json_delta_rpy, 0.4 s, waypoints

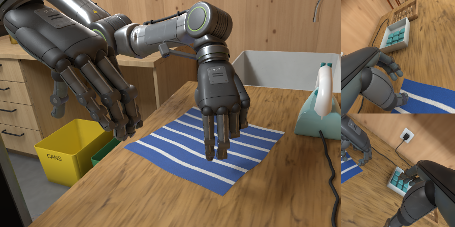R 680 -203 226, 0 0 -100, 100 0 0, 114, tips 18 -13 147, 25 124 148, 5 125 149, -15 125 145, -33 123 122. L 800 -15 86, 0 0 -100, -47 88 0, 40, tips 18 -27 148, 28 -85 149, 8 -84 149, -12 -48 79, -26 -46 71. Camera 961 -512 410, -40 81 -43, 91 41 -7

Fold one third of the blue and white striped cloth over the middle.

{"right": {"position": {"x": 0.2, "y": -0.1, "z": -0.1}, "rotation": {"roll": 0.0, "pitch": -0.1, "yaw": 0.0}}, "left": {"position": {"x": 10.2, "y": -5.8, "z": -61.2}, "rotation": {"roll": 0.0, "pitch": 0.1, "yaw": 0.0}, "grip": 0.34, "thumb": {"thumb_x": 0.2, "thumb_y": 0.2, "thumb_z": 0.0}, "index": {"index_x": -0.1, "index_y": 0.0, "index_z": -0.4}, "middle": {"middle_x": 0.0, "middle_y": 0.4, "middle_z": -0.4}, "ring": {"ring_x": -0.1, "ring_y": -0.3, "ring_z": 0.1}, "little": {"little_x": 1.1, "little_y": -0.3, "little_z": -0.2}}}
